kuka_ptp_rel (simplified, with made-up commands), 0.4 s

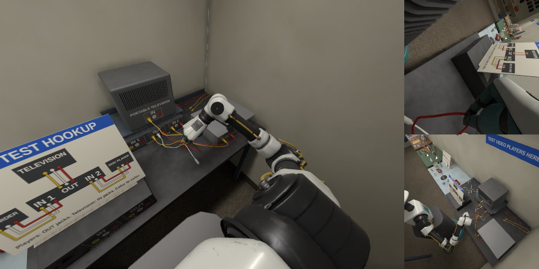R joints 13 53 122 91 -86 -72, 420 -270 185, 38 7 -92, -16 99 1, 0, tips 15 43 125, 17 52 126, 7 45 63, -10 43 56, -22 42 51. Torso joints 366. Base. Head -38 45. Camera 67 -55 668, 53 -43 -73, -62 -79 1

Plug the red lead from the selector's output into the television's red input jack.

PTP_REL {A1 1.94, A2 -0.48, A3 -1.41, A4 0.37, A5 -1.56, A6 -0.20}
